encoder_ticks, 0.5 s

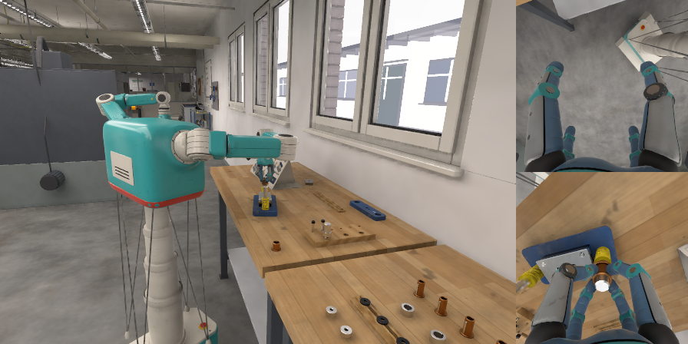R joints 75 48 -67 97 -94 92 -101, 474 -191 115, -1 -2 -100, 96 -29 0, 19, tips 0 -16 122, 17 0 122, 0 17 122, -16 0 123. L joints 67 109 -45 129 -62 95 -48, 291 402 278, 0 0 -100, 0 -100 0, 126, tips 0 73 123, 73 0 123, 0 -73 123, -73 0 123. Torso joints 497. Base. Camera -563 -1126 529, 70 66 -26, 69 -72 1
2899,2596,1289,3148,974,3097,902,19,0,-16,122,17,0,122,0,17,122,-16,0,123,2811,3288,1538,3513,1339,3130,1502,126,0,73,123,73,0,123,0,-73,123,-73,0,123,497,0,0,2048

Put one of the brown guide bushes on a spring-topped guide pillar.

2884,2590,1280,3145,958,3081,901,4,0,3,110,-10,0,104,0,-13,103,14,0,103,2811,3288,1538,3512,1339,3130,1501,126,0,73,123,73,0,123,0,-73,123,-73,0,123,497,0,0,2048
